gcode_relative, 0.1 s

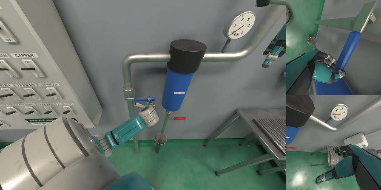R 414 11 1293, 0 0 -100, 100 0 0, 63, tips 10 -8 81, 14 69 82, 3 70 83, -8 70 80, -19 69 68. L 363 281 992, 85 53 2, 5 -11 99, 14, tips 13 -11 83, 13 -35 80, 3 -35 79, -8 -34 78, -19 -40 72. Camera 83 55 1386, 51 50 -70, 70 -72 0

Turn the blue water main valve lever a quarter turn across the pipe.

T2 G91 G1 X0.0 Y0.0 Z0.0 A0.0 B0.0 C0.0 S4.3
T2 M100 (thumb) -1.1 25.1 6.1
T2 M100 (index) 0.0 -7.1 2.0
T2 M100 (middle) -0.1 -3.0 1.0
T2 M100 (ring) 0.0 -2.0 1.0
